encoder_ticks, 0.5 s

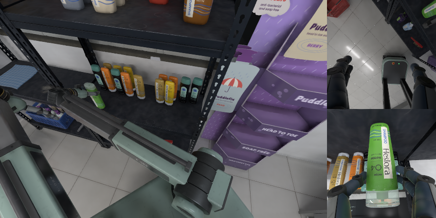R joints -29 87 263 -49 -75 -9, 783 29 175, 55 -53 -64, 70 72 0, 60, tips 0 -39 145, 12 38 146, -12 37 146. L joints 11 108 145 0 -108 79, 577 278 301, 0 0 -100, 0 -100 0, 126, tips 0 75 145, 12 -74 147, -12 -74 147. Torso joints 580. Camera 25 -36 823, 52 -30 -80, -50 -87 0
1721,3037,263,1488,1196,1948,60,0,-39,145,12,38,146,-12,37,146,2179,3278,145,2048,817,2941,126,0,75,145,12,-74,147,-12,-74,147,580

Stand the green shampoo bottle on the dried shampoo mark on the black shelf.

1732,3036,226,1490,1210,1937,45,0,-30,144,12,31,146,-12,30,146,2179,3279,145,2048,818,2941,126,0,75,145,12,-74,147,-12,-74,147,580
